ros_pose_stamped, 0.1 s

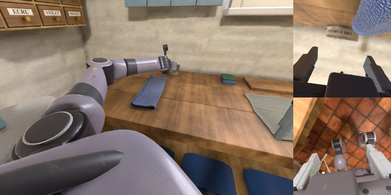R 397 69 149, 0 0 -100, 0 -100 0, 94. L 581 716 72, 70 62 -36, -66 75 2, 94. Camera 99 80 327, 39 76 -52, 89 -45 0
right_pose: {position: {x: 0.3970, y: 0.0695, z: 0.1492}, orientation: {x: -1.000, y: 0.000, z: 0.000, w: 0.000}}
right_gripper: {position: 0.0940}
left_pose: {position: {x: 0.5813, y: 0.7157, z: 0.0716}, orientation: {x: -0.284, y: 0.775, z: 0.206, w: 0.526}}
left_gripper: {position: 0.0940}

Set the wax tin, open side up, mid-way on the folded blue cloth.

right_pose: {position: {x: 0.3971, y: 0.0695, z: 0.1488}, orientation: {x: -1.000, y: 0.000, z: 0.000, w: 0.000}}
left_pose: {position: {x: 0.5980, y: 0.7290, z: 0.0657}, orientation: {x: -0.290, y: 0.797, z: 0.195, w: 0.493}}
left_gripper: {position: 0.0583}
